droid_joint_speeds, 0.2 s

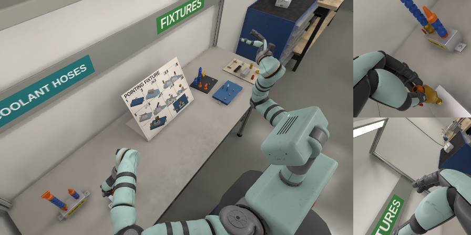R joints 72 37 6 127 114 136 -118, 502 -329 516, 98 8 17, 10 -99 -8, 81, tips 13 -10 103, 18 89 104, 3 90 105. L joints 88 82 -82 100 110 -126 171, 511 442 116, 4 4 -100, -2 -100 -4, 8, tips 13 -28 104, 19 -48 105, 5 -49 105. Torso joints 221. Base. Camera 105 452 982, 46 -43 -78, -68 -73 0

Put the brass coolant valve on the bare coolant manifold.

[0.00, 0.00, 0.00, -0.01, 0.00, -0.01, 0.01, 0.00, 0.000, 0.000, 0.000, 0.000, 0.000, 0.000, 0.000, 0.000, 0.000, -0.01, -0.01, 0.00, -0.03, 0.01, 0.00, 0.00, 1.00, 0.000, 0.000, 0.000, 0.000, 0.000, 0.000, 0.000, 0.000, 0.000, 0.000, 0.000, 0.000, 0.00]
